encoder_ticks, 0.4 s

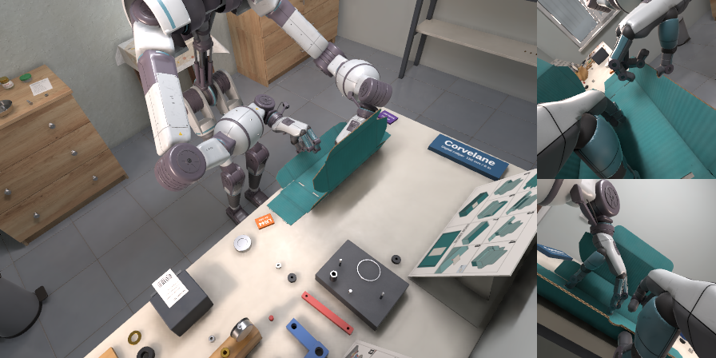R joints 77 34 -112 130 -27 -106 106, 529 -29 46, 61 -6 -79, 79 -6 61, 23, tips 24 27 133, 25 87 135, 9 55 93. L joints 49 28 -35 101 68 -81 -57, 639 51 20, 14 -3 -99, 8 100 -2, 111, tips 20 6 154, 28 -124 155, 5 -127 155. Torso joints 512. Base. Camera 1032 -675 907, -49 41 -77, 73 67 -10
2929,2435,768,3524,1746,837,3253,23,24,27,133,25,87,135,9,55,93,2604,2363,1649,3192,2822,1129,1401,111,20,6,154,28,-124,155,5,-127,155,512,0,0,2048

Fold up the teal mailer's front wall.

2937,2440,769,3523,1733,839,3251,8,24,31,132,25,88,135,9,55,93,2604,2361,1639,3182,2808,1129,1399,96,22,1,154,30,-118,155,6,-126,155,512,0,0,2048
